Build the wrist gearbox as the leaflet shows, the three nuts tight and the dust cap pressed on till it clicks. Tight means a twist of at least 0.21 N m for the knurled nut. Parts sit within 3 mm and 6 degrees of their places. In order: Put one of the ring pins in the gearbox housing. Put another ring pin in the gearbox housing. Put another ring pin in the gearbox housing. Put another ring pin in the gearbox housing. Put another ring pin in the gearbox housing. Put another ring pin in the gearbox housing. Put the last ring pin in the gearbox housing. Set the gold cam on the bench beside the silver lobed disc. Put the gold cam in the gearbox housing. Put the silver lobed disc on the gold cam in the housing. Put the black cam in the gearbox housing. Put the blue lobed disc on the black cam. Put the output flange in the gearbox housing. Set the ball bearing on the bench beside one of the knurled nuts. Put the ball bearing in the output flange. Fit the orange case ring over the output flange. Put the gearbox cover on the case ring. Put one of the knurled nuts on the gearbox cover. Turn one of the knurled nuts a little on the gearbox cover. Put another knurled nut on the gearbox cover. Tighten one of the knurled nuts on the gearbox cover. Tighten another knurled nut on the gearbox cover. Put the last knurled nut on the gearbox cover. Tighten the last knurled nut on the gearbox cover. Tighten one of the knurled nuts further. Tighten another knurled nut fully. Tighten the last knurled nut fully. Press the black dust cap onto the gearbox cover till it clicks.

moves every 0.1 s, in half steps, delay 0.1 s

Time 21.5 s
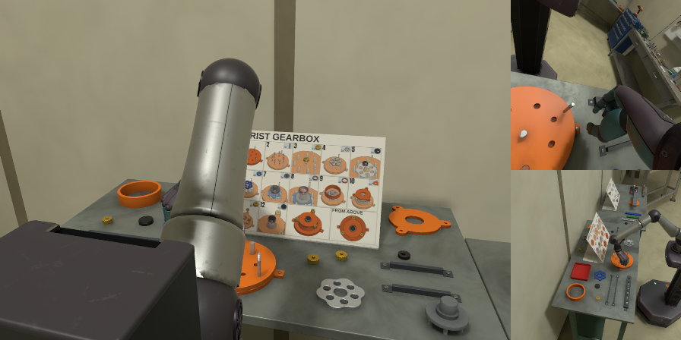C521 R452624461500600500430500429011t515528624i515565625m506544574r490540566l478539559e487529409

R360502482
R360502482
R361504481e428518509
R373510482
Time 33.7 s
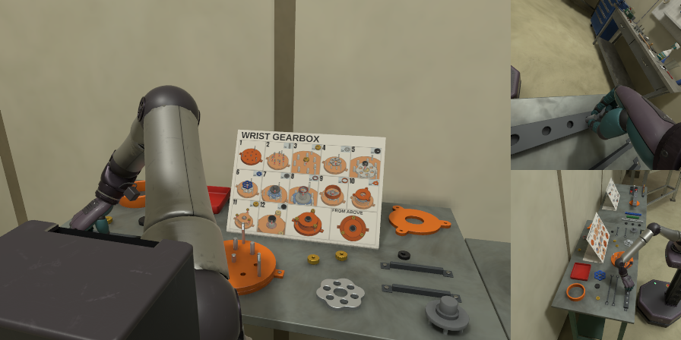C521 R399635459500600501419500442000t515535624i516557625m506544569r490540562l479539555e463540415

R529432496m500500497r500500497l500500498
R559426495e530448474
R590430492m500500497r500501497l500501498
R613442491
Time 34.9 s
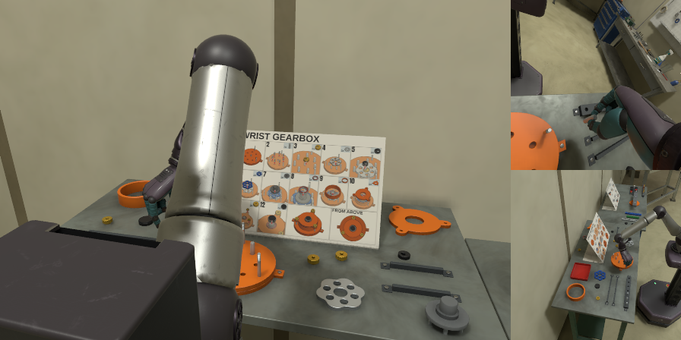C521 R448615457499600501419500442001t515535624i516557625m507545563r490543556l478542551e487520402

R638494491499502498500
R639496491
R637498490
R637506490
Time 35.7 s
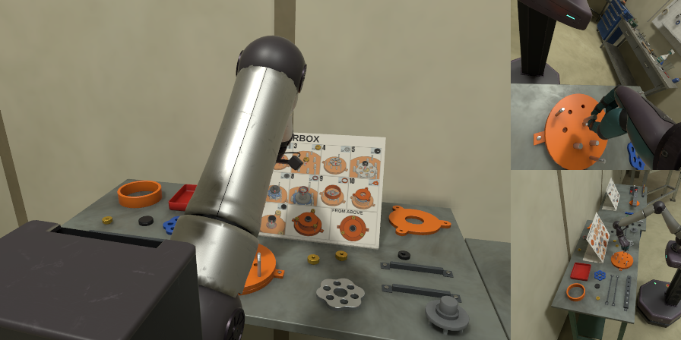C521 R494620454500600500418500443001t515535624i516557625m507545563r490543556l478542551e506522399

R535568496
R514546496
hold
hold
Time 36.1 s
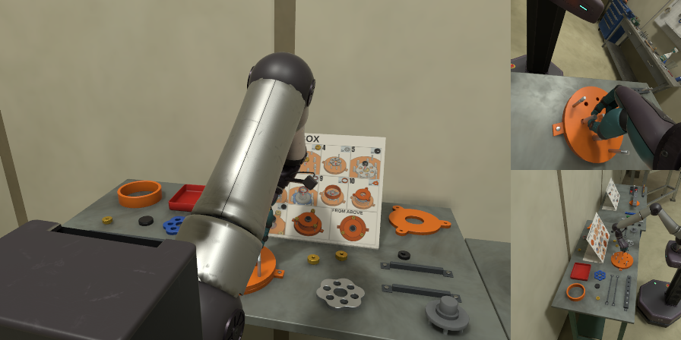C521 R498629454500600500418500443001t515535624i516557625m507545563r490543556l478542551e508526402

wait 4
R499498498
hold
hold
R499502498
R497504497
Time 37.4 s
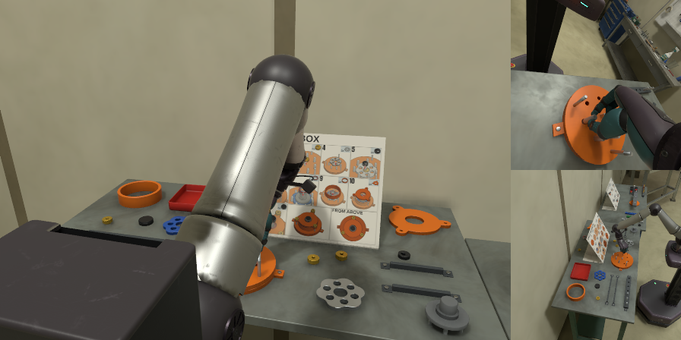C521 R497631454500600500418500443001t515535624i516557625m507545563r490543556l478542551e508527402

R501512497
R501512497
R501512497
R499512498
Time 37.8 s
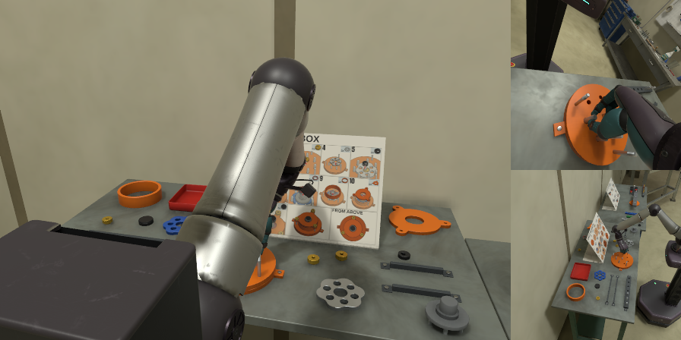C521 R497634454500600501418500443001t515535624i516557625m507545563r490543556l478542551e509529403

R499508498
hold
hold
R501500497
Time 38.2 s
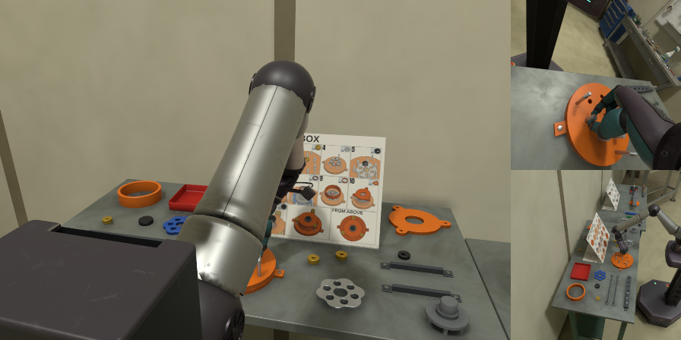C521 R497635454500600501418500443001t515535624i516557625m507545563r490543556l478542551e509529404

hold
hold
hold
Rt502508498i501493498
Rt500503499i500498499
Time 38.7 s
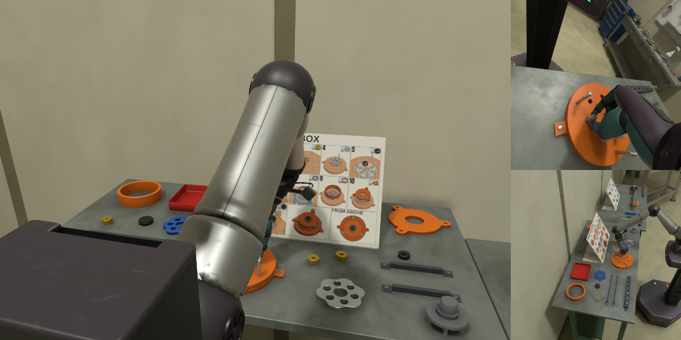C521 R497635454500600501418500443001t515535624i516557625m507545563r490543556l478542551e509529404

Rt500499500i500501500
Rt500497500i500503500
Rt500495500i499505500
Rt500494500i499507500m500498503r500498504l501498503
Rt500497500i499505500m500499504l500499503
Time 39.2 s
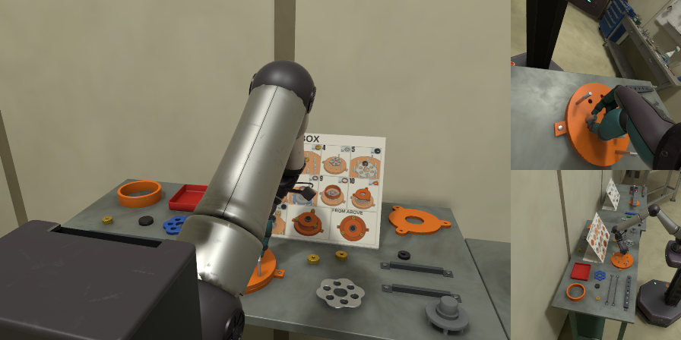C521 R497635454500600501418500443006t515532624i516560625m507545563r490543556l478542551e509529404

Rm500499507r500498507l501498505
R499494498m500500504r500500504l500499503
R499470498r500500504
R490442498m500500502l500500502
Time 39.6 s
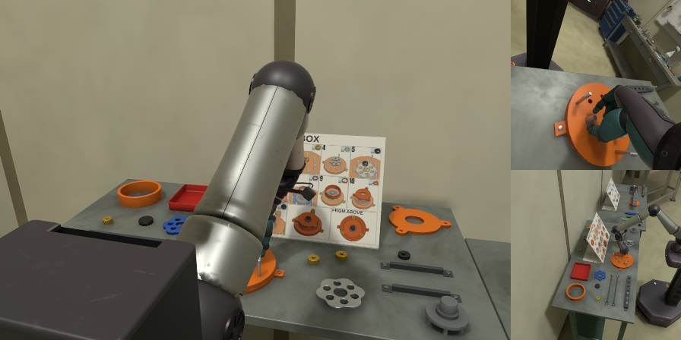C521 R497635454500600501418500443011t515529624i515565625m507544569r490541562l479540556e509529404

R459424500r500500502
R423420502m500500502r500500502
R388434507m499500502l500500502
R371450507m499500502r500499501e443474498
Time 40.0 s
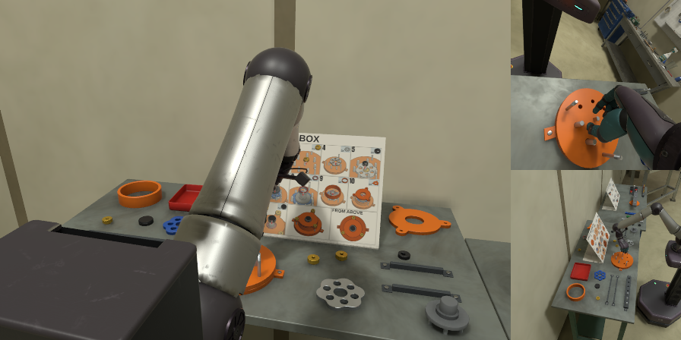C521 R492625454500600501418501443010t515529624i515565625m507543571r490541565l478540558e506524400

R360468508m500500502e440486506
R355478507m500500502e439492511
R355486507e441500514
R355488507e442506518
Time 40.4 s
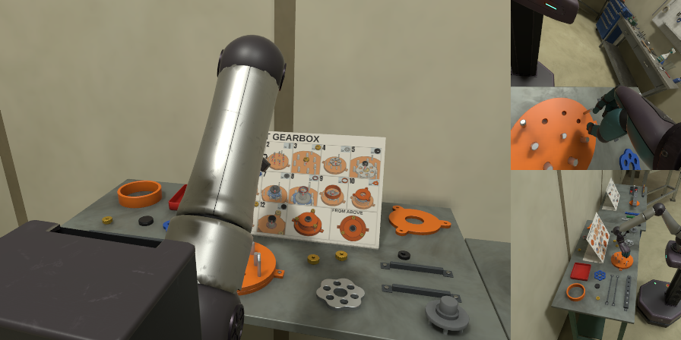C521 R470618456501600500418501442010t515529624i515565625m506543573r490540566l478540560e496520400

R356492509501500502500e441512521
R355496507e438516524
R355498507
R355500507
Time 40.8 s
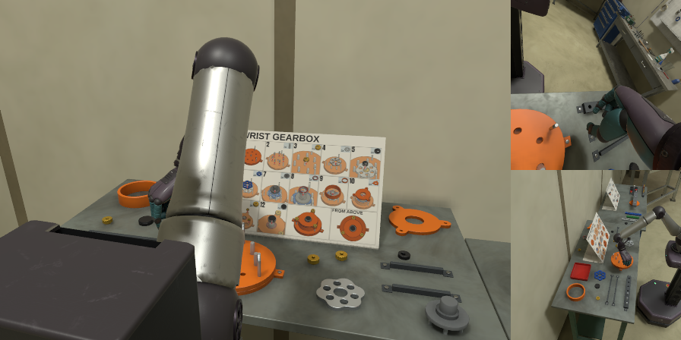C521 R442617458500600500418500442010t515529624i515565625m506543574r490540566l478540560e484522404

R355502507
R355506507
R355508507
R355514507
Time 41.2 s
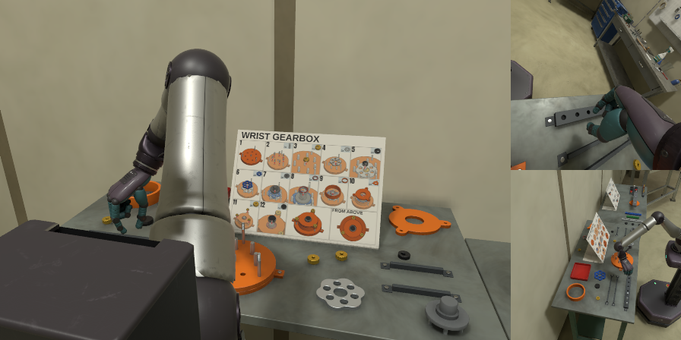C521 R421617460500600500418500442010t515529624i515565625m506543574r490540566l478540560e475526408

R359524506
R370536505
R401546503
R435550501
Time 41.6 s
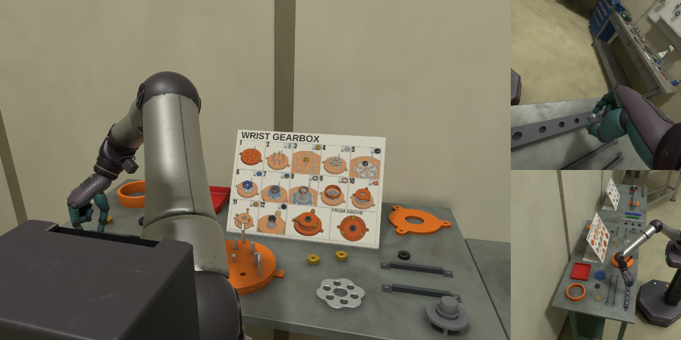C521 R397621461500600500418500442010t515529624i515565625m506543574r490540566l478540560e462535412

R470538500
hold
hold
hold
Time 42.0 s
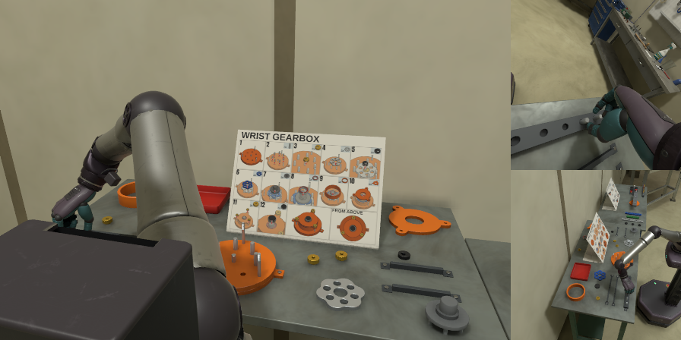C521 R389628462500600500418500442010t515529624i515565625m506543574r490540566l478540560e457542414

R501498497498500501500
hold
hold
hold
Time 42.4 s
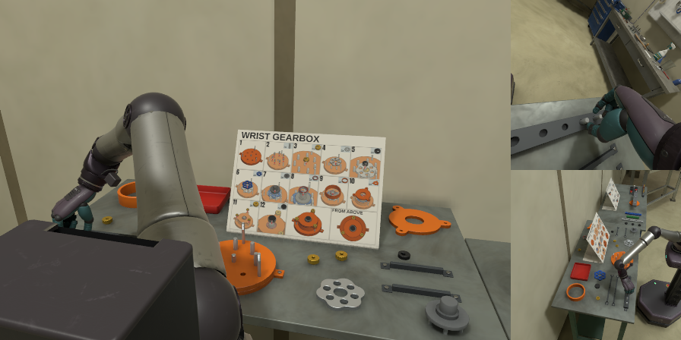C521 R389628462500600499418499442010t515529624i515565625m506543574r490540566l478540560e457543415

R503512497502500499500
R505526496e490510502
R505534496
R503534497
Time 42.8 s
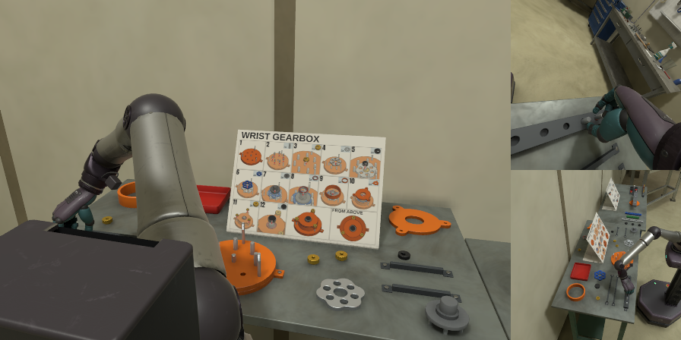C521 R389631462500600500418500442010t515529624i515565625m506543574r490540566l478540560e456543415

R501528497
R501520497t500504500i500495500
R501510497
Rt500504500i501495500
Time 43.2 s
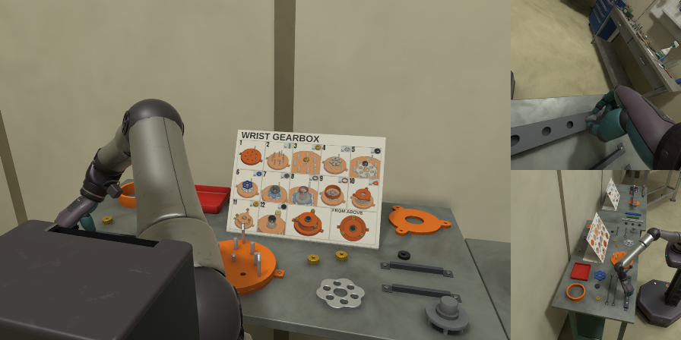C521 R389635462500600500418500442007t515530624i515563626m506543574r490540566l478540560e455546415

Rt500503500i501495500
Rt500503500i501495500
Rt500503500i500495500
Rt500501500i500498499
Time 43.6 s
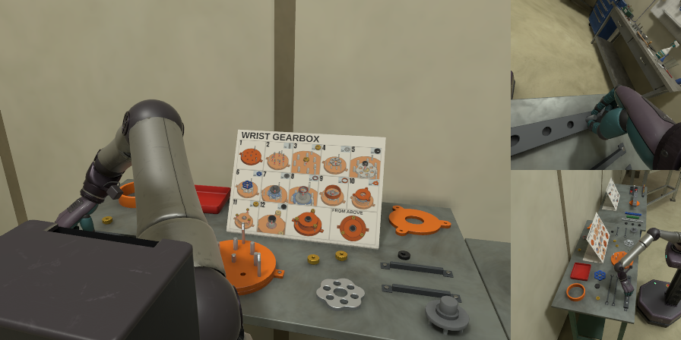C521 R389636462500600500418500442002t515534624i516558626m506543574r490540566l478540560e455546416

Rt501505498i501494497m500500499r500500499l501500499
Rt501510497i502490496m500500497r500500497l501500497
Rt501511496
R501496497i501490497m500500497r500500497
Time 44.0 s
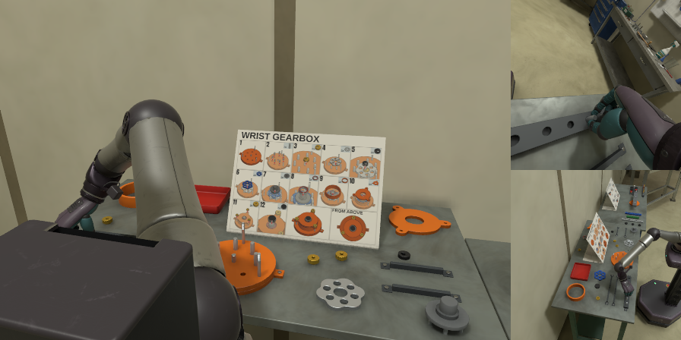C521 R389636462500600500418500442001t515534624i516556625m506543572r490540564l479540557e455546416

R501484497t501511497m500500497r500500497l501500498
R503470497500502500500t501510497m500500497l501500498
R509446496500506500500m500500497r500500497l500500498
R520426496500514500500m500500497r500500497l500500498
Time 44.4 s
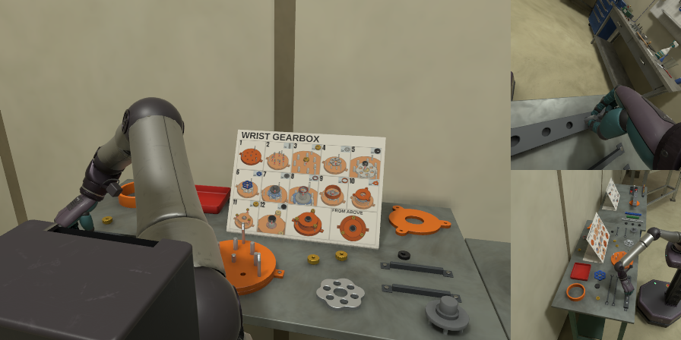C521 R389633462500600500418500443000t515535624i516557625m506544569r490540561l479540555e456545415

R548412495500524500500
R577410491500534500500t502510497m500500497r500501498l500501498
R604420488500540500500
R621436488500546500500
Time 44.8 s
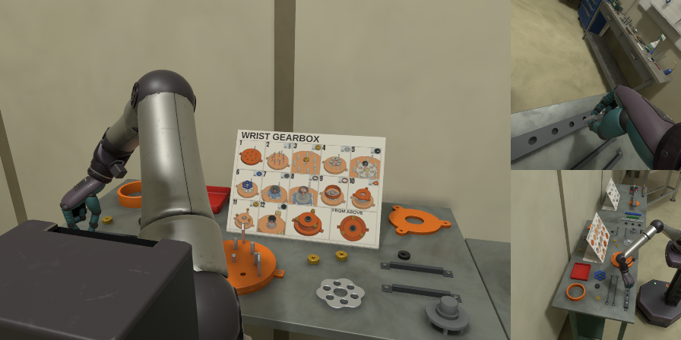C521 R397620461500600500411500455000t515535624i516556625m506544565r491540558l479540553e462533411

R629452486500550500500m500501498r499501499l500501499e577412435
R635464486500552500500e571422431
R637472485500554500500e563430429
R639478484500554500500r500501499
